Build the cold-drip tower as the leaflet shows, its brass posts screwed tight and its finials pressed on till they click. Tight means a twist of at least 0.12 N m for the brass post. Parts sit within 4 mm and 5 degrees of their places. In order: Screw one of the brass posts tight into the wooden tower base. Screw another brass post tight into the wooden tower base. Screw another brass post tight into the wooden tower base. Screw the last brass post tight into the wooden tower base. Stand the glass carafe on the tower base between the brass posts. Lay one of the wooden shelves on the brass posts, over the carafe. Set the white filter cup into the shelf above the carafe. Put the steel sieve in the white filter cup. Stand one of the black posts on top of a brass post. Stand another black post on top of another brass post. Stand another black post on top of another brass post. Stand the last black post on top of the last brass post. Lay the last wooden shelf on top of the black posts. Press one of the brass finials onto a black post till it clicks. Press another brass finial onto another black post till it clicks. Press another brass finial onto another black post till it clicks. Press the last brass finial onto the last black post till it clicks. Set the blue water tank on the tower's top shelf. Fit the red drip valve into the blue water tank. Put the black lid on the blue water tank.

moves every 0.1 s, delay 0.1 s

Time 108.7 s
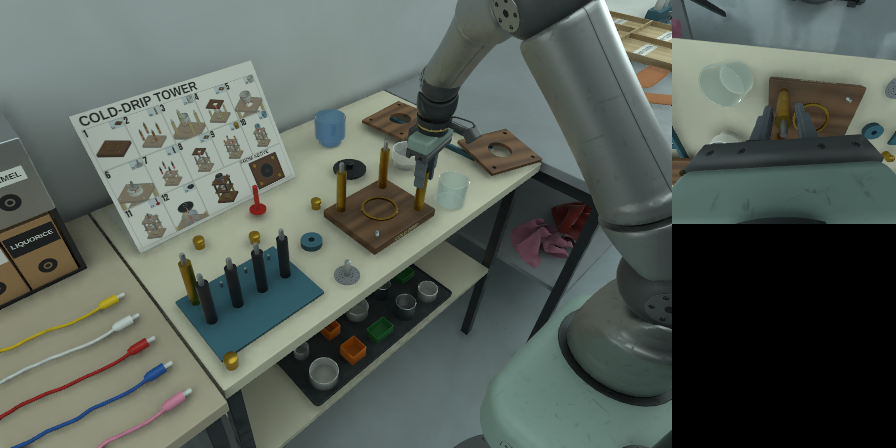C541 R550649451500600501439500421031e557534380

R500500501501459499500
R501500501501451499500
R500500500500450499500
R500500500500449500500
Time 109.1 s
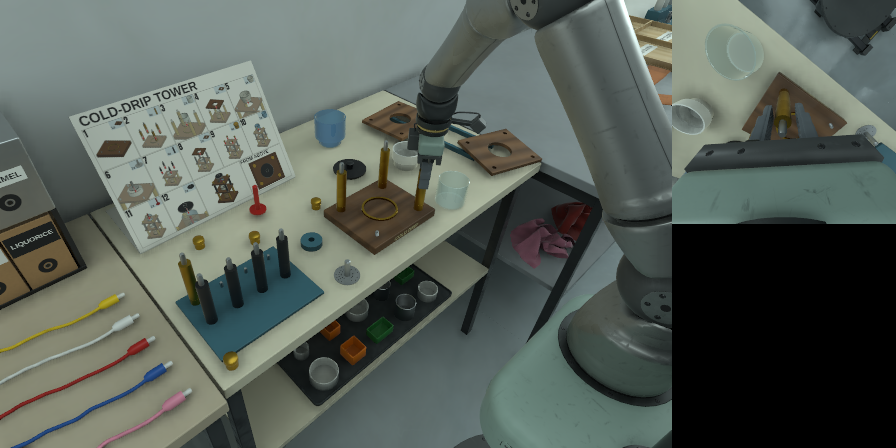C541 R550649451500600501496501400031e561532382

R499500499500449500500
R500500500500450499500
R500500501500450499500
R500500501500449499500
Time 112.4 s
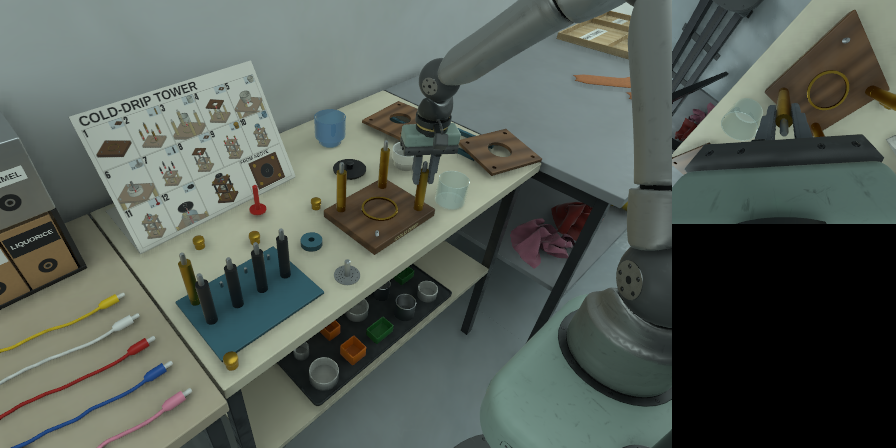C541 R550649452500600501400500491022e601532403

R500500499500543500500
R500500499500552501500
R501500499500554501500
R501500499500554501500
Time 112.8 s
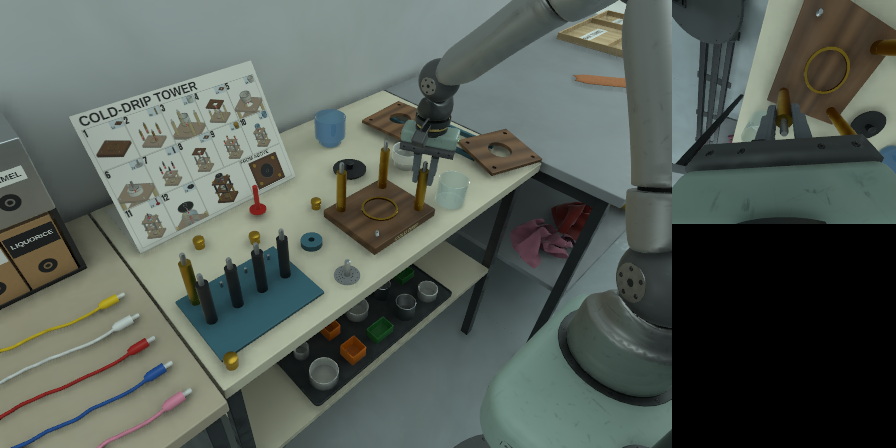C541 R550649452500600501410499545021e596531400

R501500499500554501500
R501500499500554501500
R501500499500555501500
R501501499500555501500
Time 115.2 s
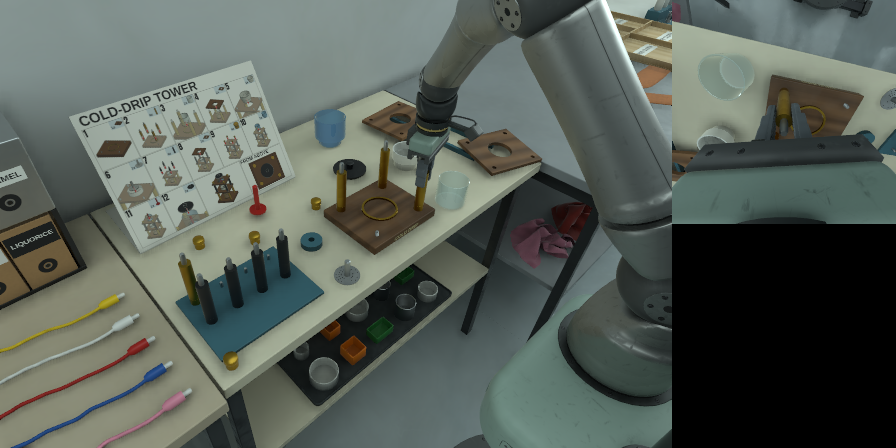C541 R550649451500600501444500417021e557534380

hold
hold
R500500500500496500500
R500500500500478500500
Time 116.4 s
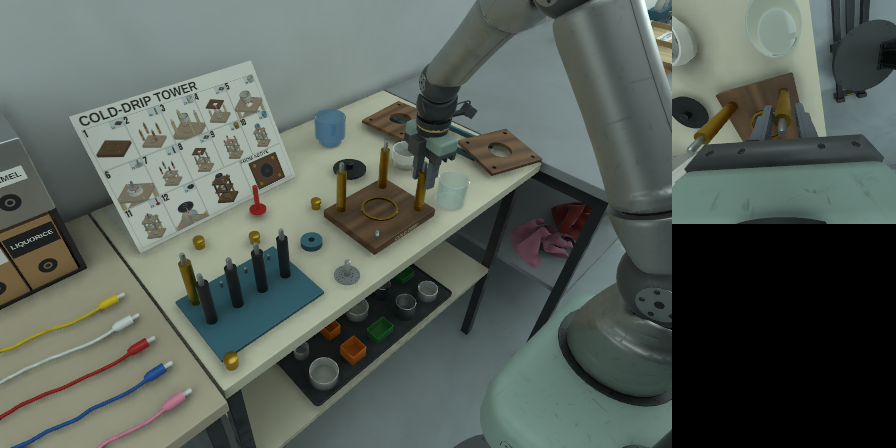C541 R551649451500600501560501420031e568530385

R500500500500450499500
R500500500500450500500
R500500500500449500500
R501500500500449499500
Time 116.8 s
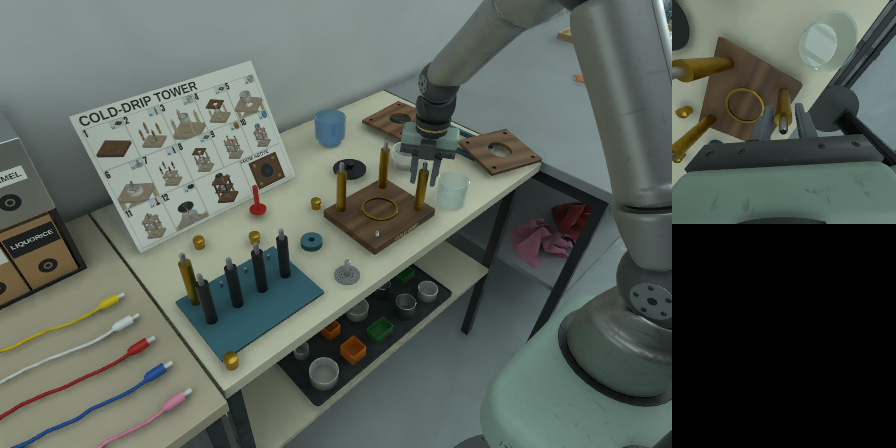C541 R551649451500600502599500485031e574529388

R500500500500450499500
R500500501500450499500
R500500501500450499500
R499500500500450499500
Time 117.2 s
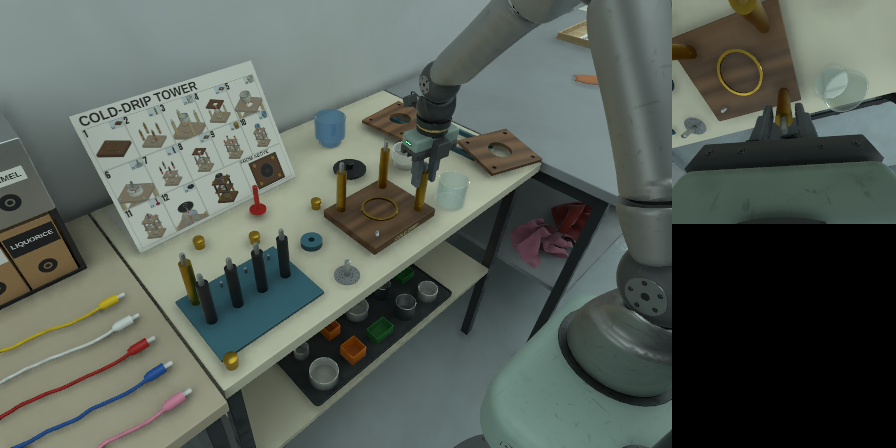C541 R551649452500600502581499559031e580529391

R500499500500449499500
R501500500500449500500
R500500500500450500500
R500500500500450499500
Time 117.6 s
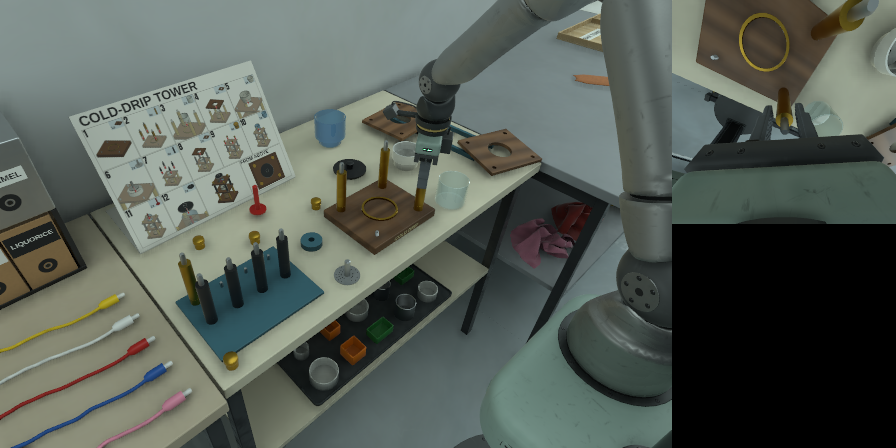C541 R551649452500600502516498599031e586529395

R499500500500450499500
R500501500500450499500
R500500500500450499500
R500500499500449500500
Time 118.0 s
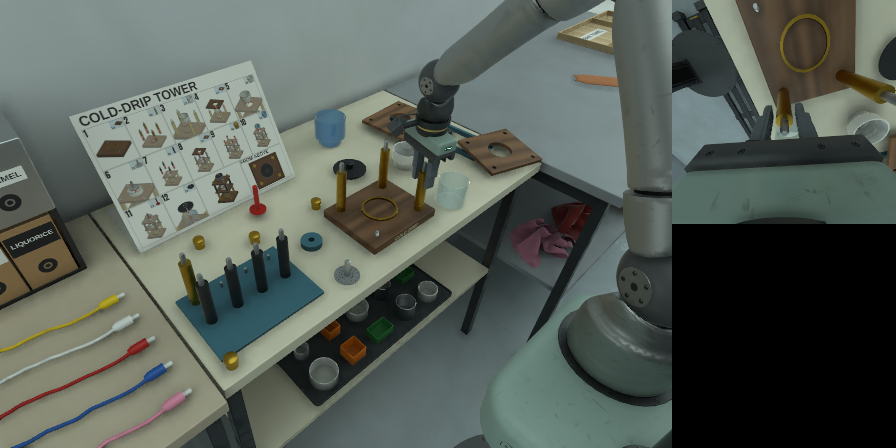C541 R550649452500600502442499582031e592530398

R500501499500449500500
R500501499500450499500
R500500500500453499500
R500499500500471500500
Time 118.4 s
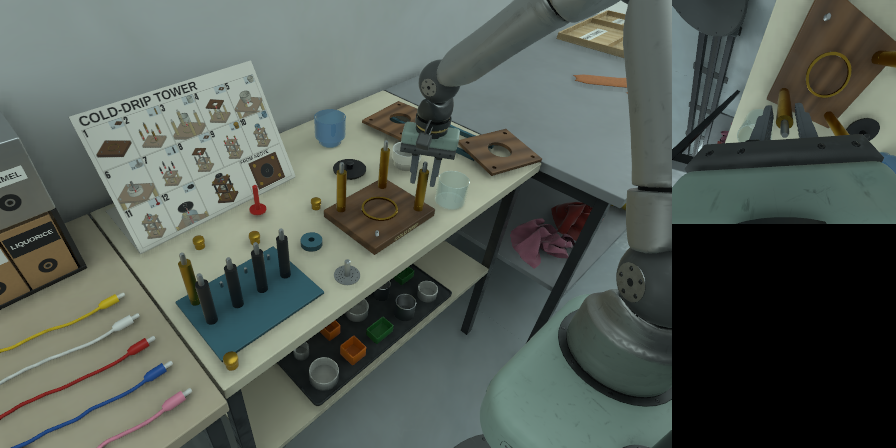C541 R550649452500600501401500517031e598531401

hold
R500500500500499500500
hold
R500500500500500500486
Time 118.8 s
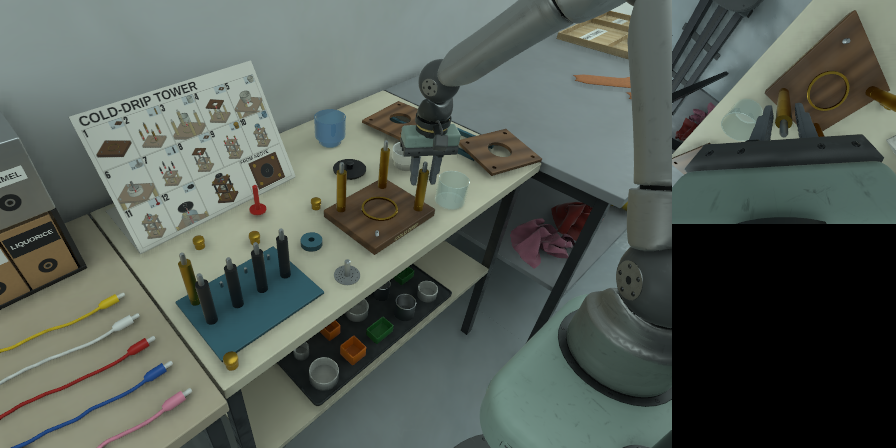C541 R550649451500600501400500491031e601532403

hold
hold
hold
R500500500500504500500
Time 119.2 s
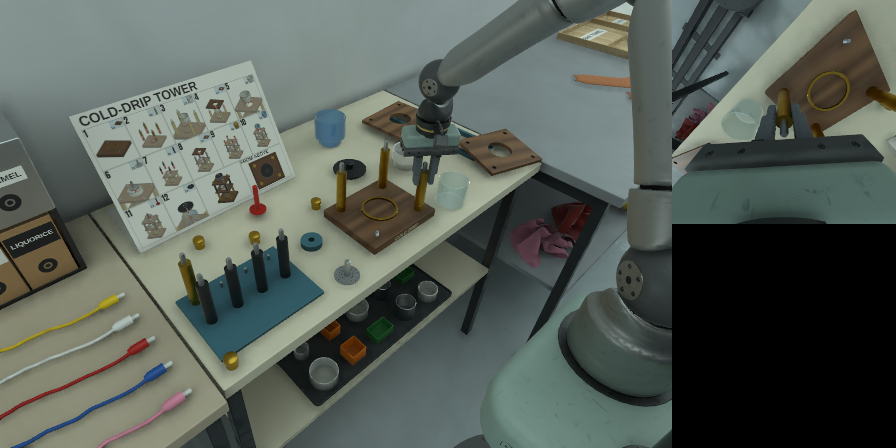C541 R550649451500600501400500491022e601532403

R500500500500522501494
R500500500500542501500
R500500500500550501500
R500500500500551501500
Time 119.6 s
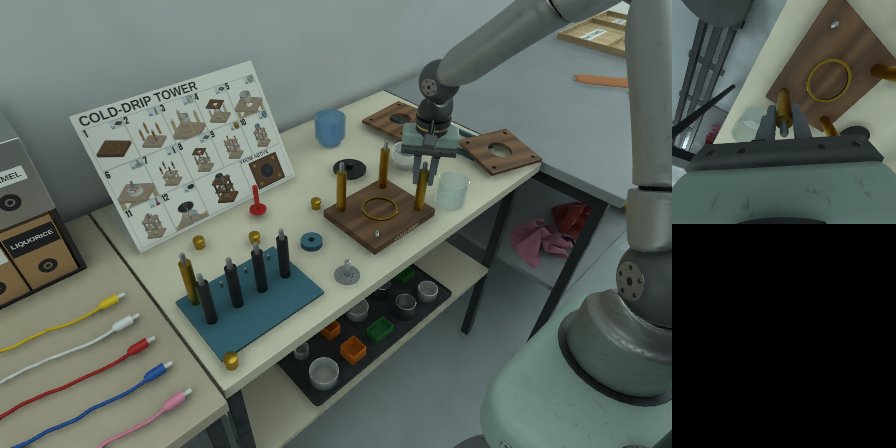C541 R550649452500600501403499524022e598531401

R501500500500551501500
R501500500500551501500
R501500500500551501500
R502500500500551501500
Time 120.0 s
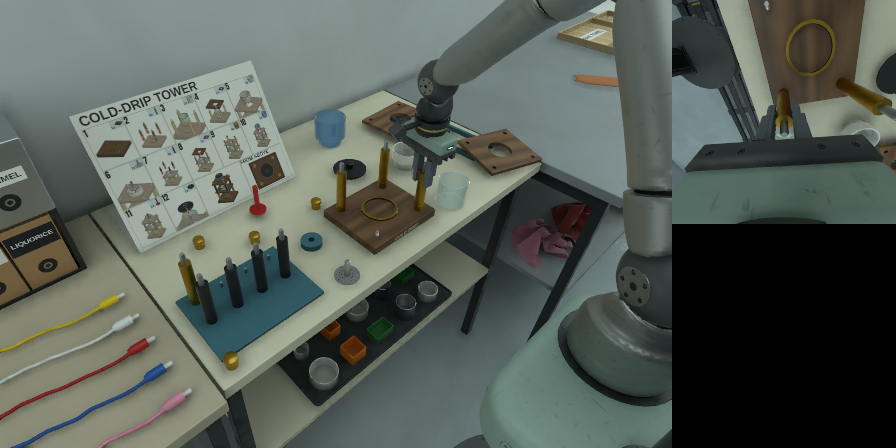C541 R550649452500600501448499586022e591530398

R502500500500551501500
R502500499500551501500
R502500499500551500500
R502500498500551500500
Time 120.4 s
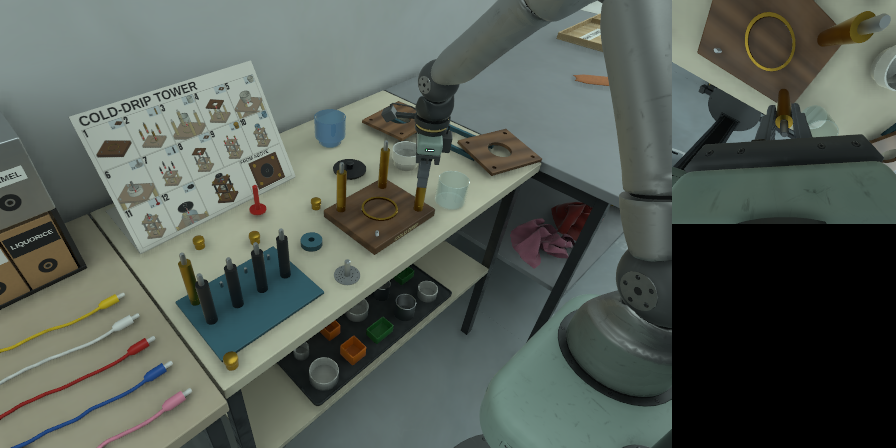C541 R550649452499600501524499597022e585529395

R502500498500551500500
R502500498500551500500
R501500497500551500500
R501500497500551501500
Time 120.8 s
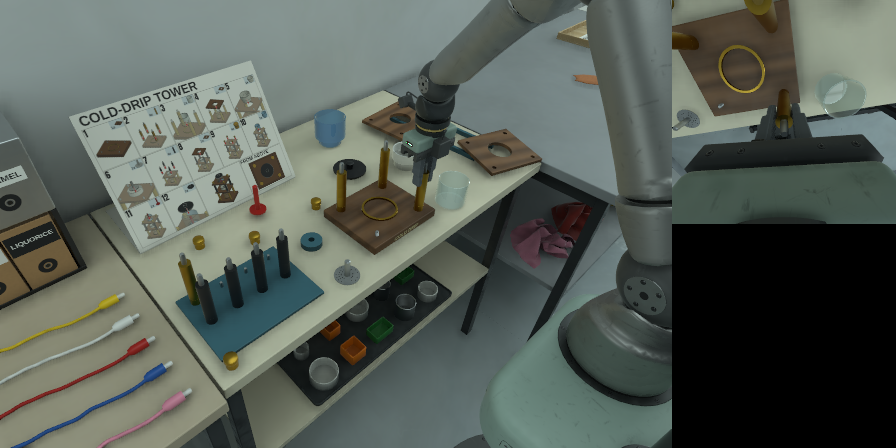C541 R551649452500600501586499551021e579529391

R501500497500551501500
R501500497499551501500
R500500497499551501500
R500500498499551501500
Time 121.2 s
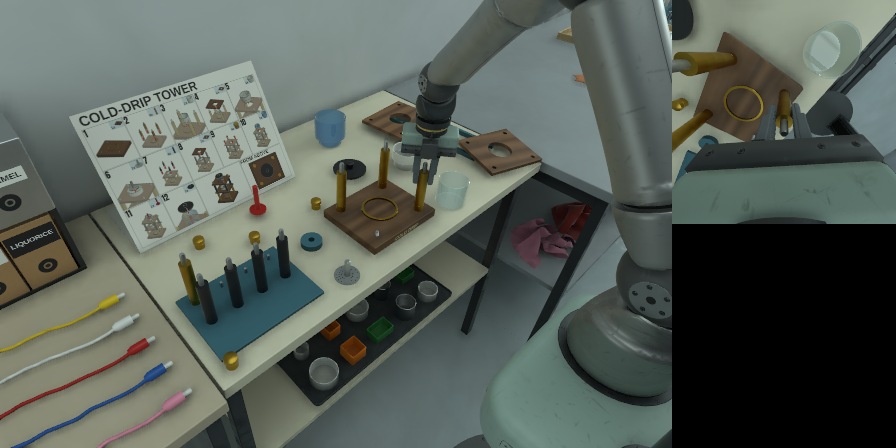C541 R551649452500600502597500475021e573529388

R500500498500551501500
R499499498500551501500
R499499498500551501500
R499499498500551501500
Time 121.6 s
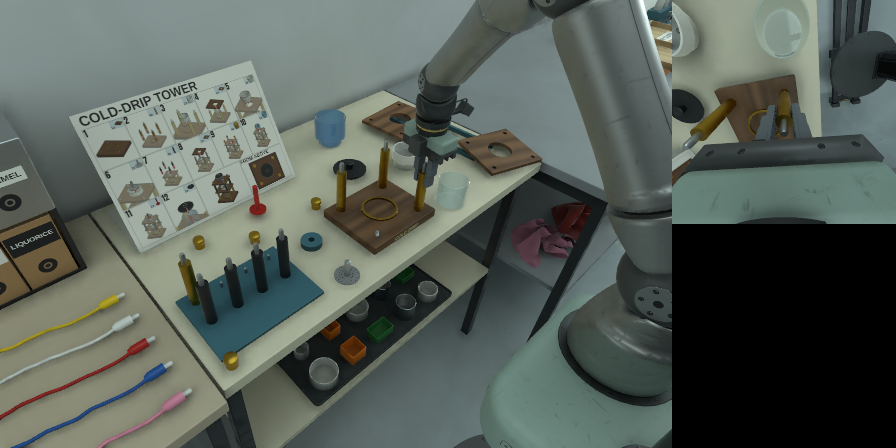C541 R551649451501600501551500414021e567531385

R499499498501551501500
R499500499501549501500
R499500499501540501500
R499500499501531501500
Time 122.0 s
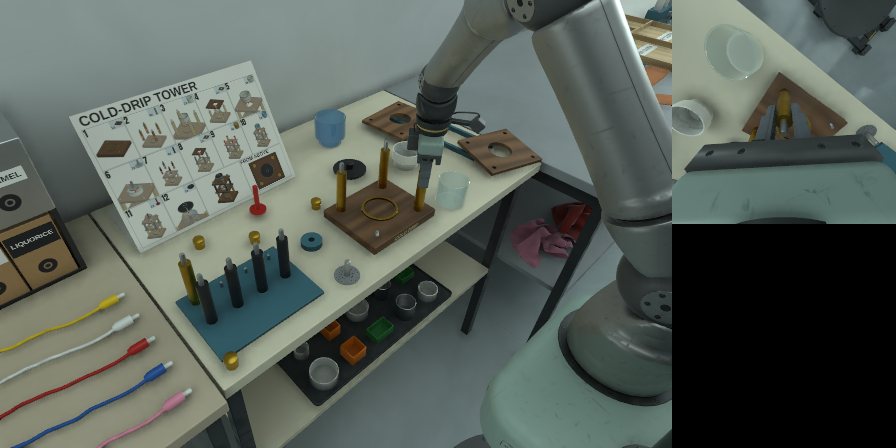C541 R550649451500600500477500403022e560533382

R499500499501525500500
R499500499501519500500
R499500499501511500500
hold
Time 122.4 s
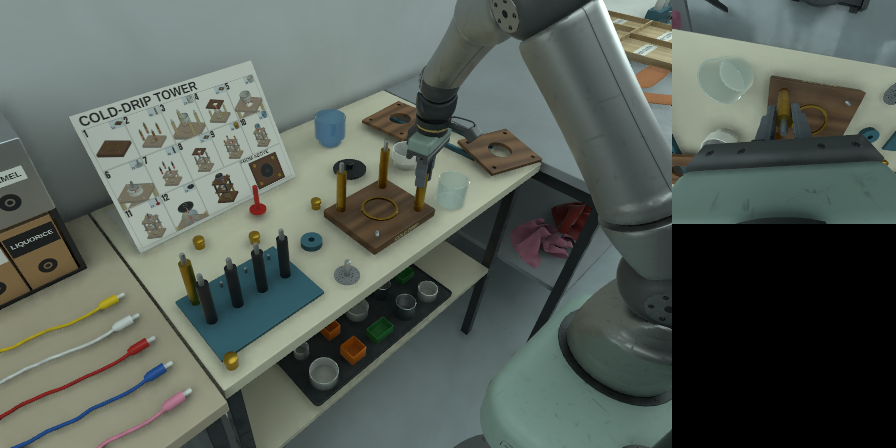C541 R550649451500600501441500419022e556534380

hold
R500500500500500500500
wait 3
R500500500500500500515
hold
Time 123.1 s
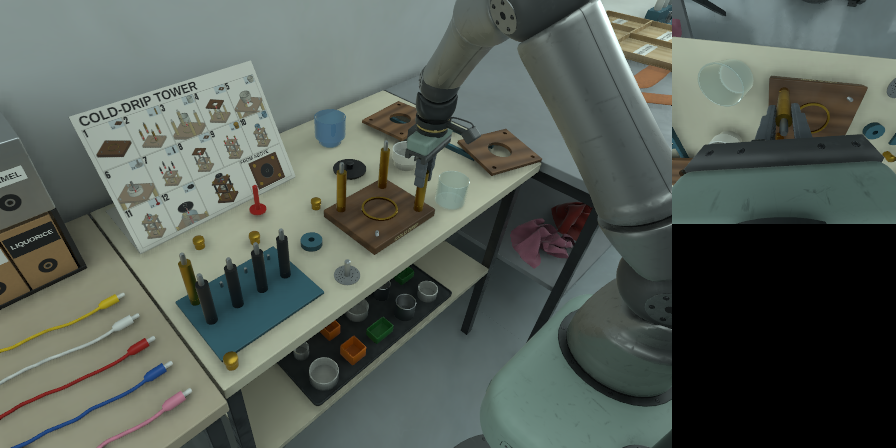C541 R550649451500600501438501421021e556534380

hold
hold
R500500500500499500500
R500500499500484500500
R500500499500465499500
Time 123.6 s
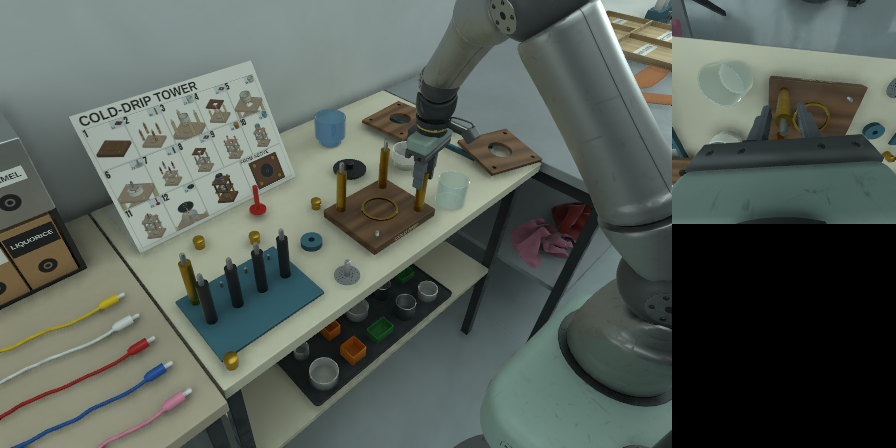C541 R550649451500600501439500421036e556534380

R501500499500455499500
R500500500500453500500
R500500500500454500500
R500500500500453500500
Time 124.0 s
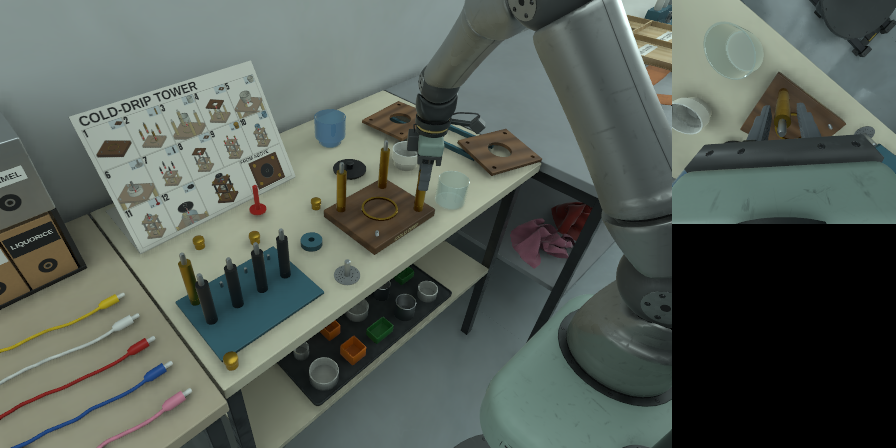C541 R550649451500600501505501400036e564531383

R501500500500453499500
R501500501500454499500
R500500500500454500500
R500500500500453500500
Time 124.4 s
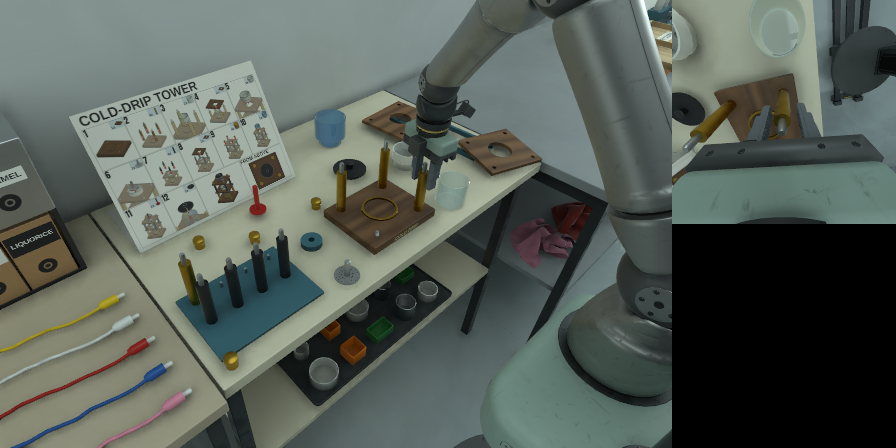C541 R551649451500600501563501422036e568530386

R500500500500453499500
R500500500500454499500
R500499500500454500500
R500499499500455500500
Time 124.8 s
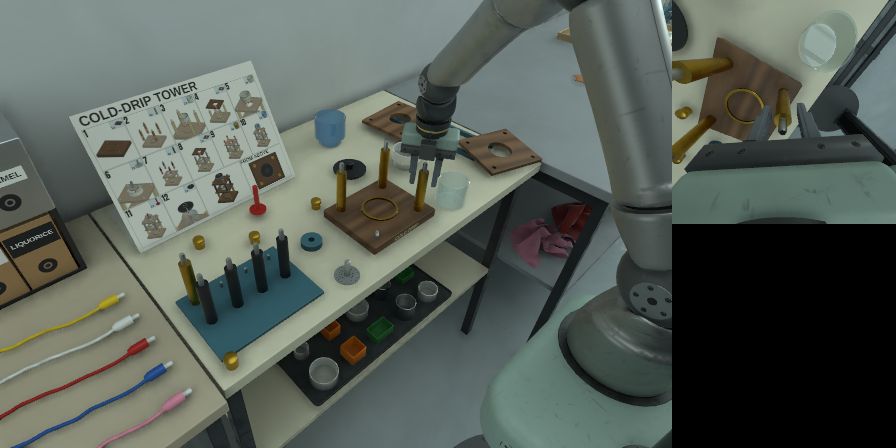C541 R551650451500600501599500483036e574529388

R500500499500469500500
R500500500500488500500
hold
hold
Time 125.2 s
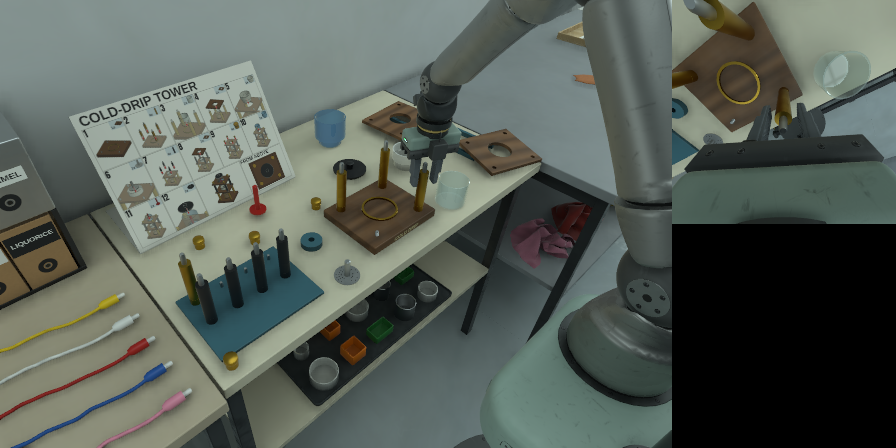C541 R551649451500600501596500529036e578529390

R500489500
R499476500
R498467499
R495465497500499499500
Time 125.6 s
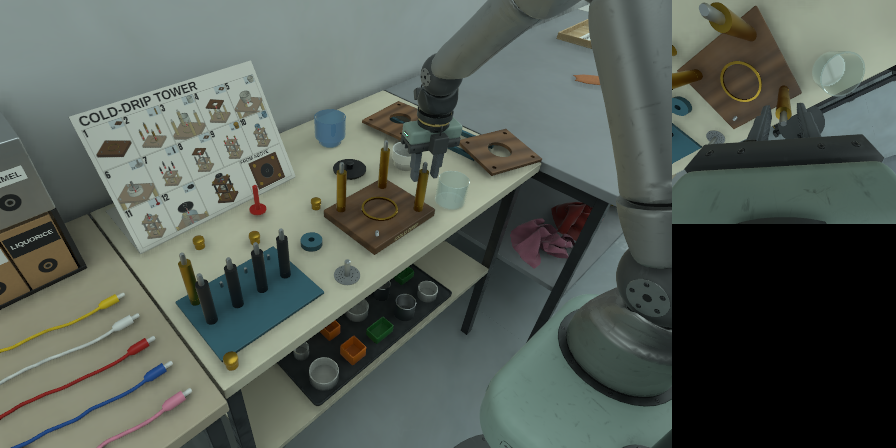C541 R551644451500600502596500528036e579527388

R480471488500495499500
R464479478500491500500
R457488474499490500500
R456495474499490500506
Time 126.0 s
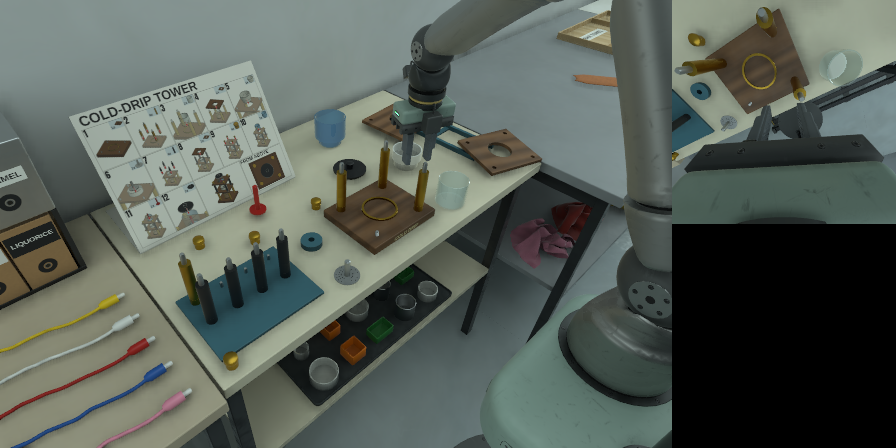C541 R542631446500600502593499535036e580522380

R454499474500489500500
R454499475500489500500
R455498475500489500500
R456497475500489500500
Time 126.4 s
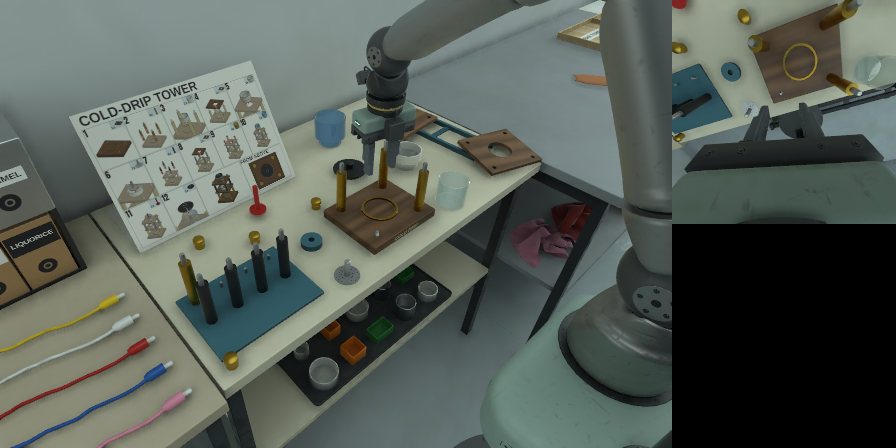C541 R522630434500600501586499550042e574523377

R454497474499489500500
R453497475500489500500
R454498476500489500500
R455499476500490500500
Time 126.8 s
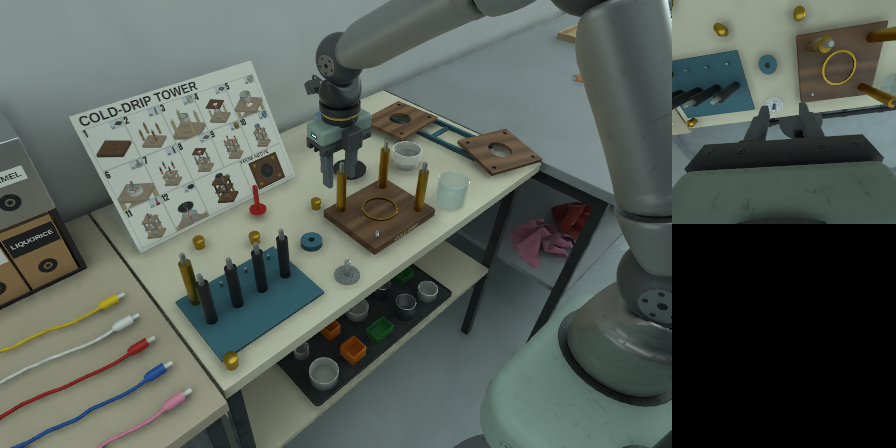C541 R502628423500600501576499564042e565527375

R456501476500490501500
R456501474500489500500
R456500474500489500500
R455499475499489500500
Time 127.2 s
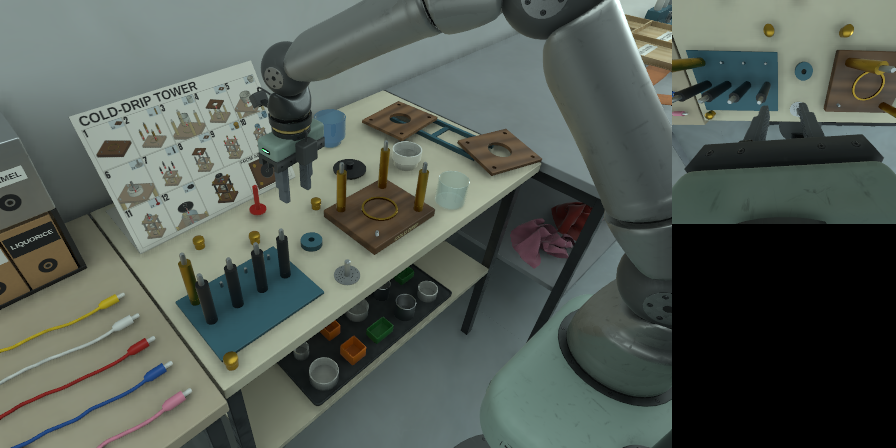C541 R480628410501600501563499577042e552534374

R455497475499489500500
R455497475500489501500
R455498475500489501500
R455500476500489500500
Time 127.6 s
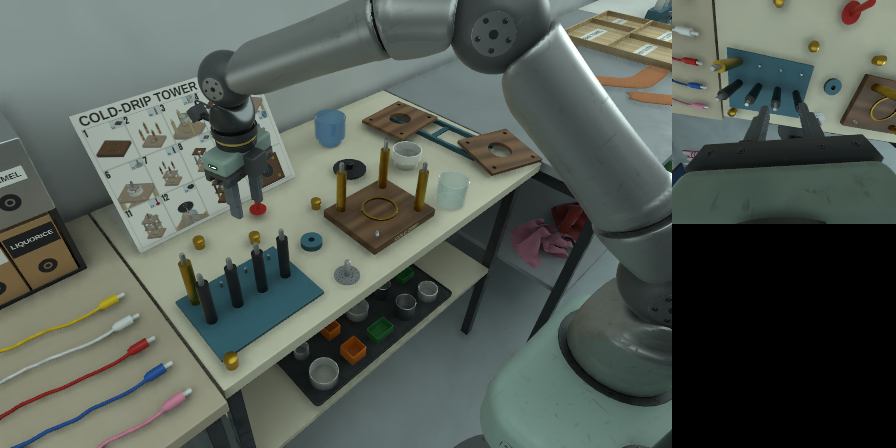C541 R462627401500600500551500586042e543541373

R455504477500490500500
R459509478500490500500
R469516482500492501500
R479521486500495501500
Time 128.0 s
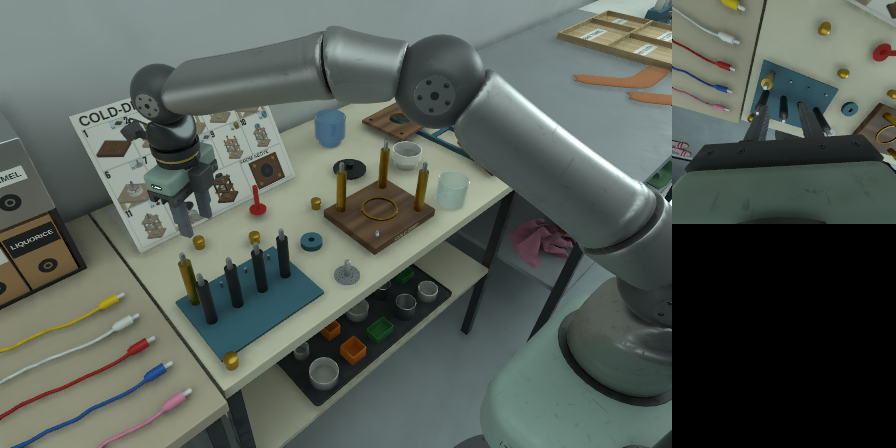C541 R443629390501600500537500593042e529558369

R489517492
R496512497
R500506501
hold
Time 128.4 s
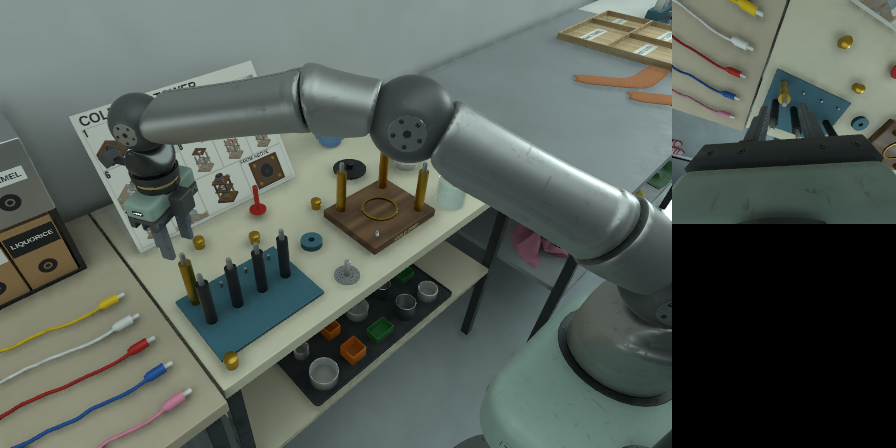C541 R437636386500600500532500595042e524565368

R500501501
hold
hold
hold
R500512500500499500500
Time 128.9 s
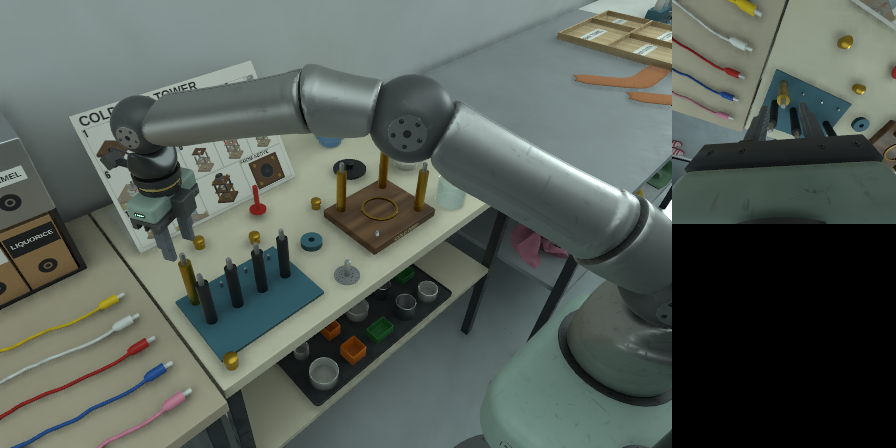C541 R437637387500600500532500595042e524565368

R501525500
R501531500
R501529499
R500521499
